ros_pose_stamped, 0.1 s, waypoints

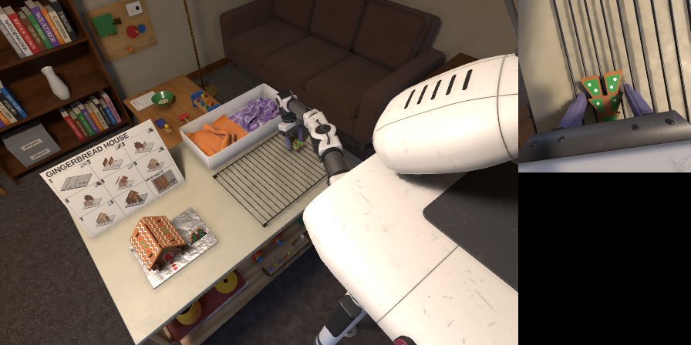R 802 -304 828, -34 -3 -94, -10 99 0, 67. Base. Camera 76 374 1816, 53 -34 -77, -58 -81 -4
pose: {position: {x: 0.8018, y: -0.3042, z: 0.8281}, orientation: {x: 0.050, y: -0.983, z: 0.008, w: 0.175}}
gripper: {position: 0.0671}
base: {forward: 0.0000, left: 0.0000, turn_left: 0.000}

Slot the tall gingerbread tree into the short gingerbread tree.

pose: {position: {x: 0.8024, y: -0.3040, z: 0.8293}, orientation: {x: 0.051, y: -0.983, z: 0.009, w: 0.174}}
gripper: {position: 0.0561}
base: {forward: -0.0004, left: -0.0004, turn_left: 0.000}
